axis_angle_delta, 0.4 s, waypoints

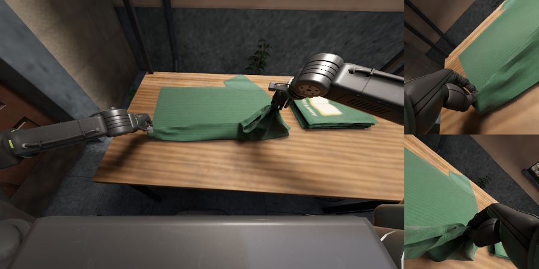R 487 -270 1001, -6 2 -100, 96 -27 -6, 0, tips 13 44 100, 19 49 106, 4 47 106, -10 41 102, -24 43 92. L 464 227 890, 2 0 -100, -100 -1 -2, 0, tips 14 -44 100, 20 -50 106, 3 -44 104, -10 -40 102, -23 -42 92. Base. Head 0 56. Camera 124 0 1362, 56 0 -83, 0 -100 0

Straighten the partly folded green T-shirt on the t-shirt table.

right position: 3.8 0.1 -1.2; rotation: -0.02 -0.02 -1.00 16.9; gripper: 0.0; thumb: 0.4 2.2 -1.5; index: -0.2 -2.3 -1.1; middle: 0.0 -1.1 -0.6; ring: 0.0 0.1 0.0; little: 0.0 0.0 0.0
left position: 1.3 0.1 -0.5; rotation: -0.03 0.98 -0.19 1.7; thumb: 0.4 -2.2 -1.5; index: -0.4 2.4 -1.1; middle: 0.1 0.9 -0.5; ring: 0.0 0.0 0.0; little: 0.0 0.0 0.0
base: 0.0 0.0 0.0
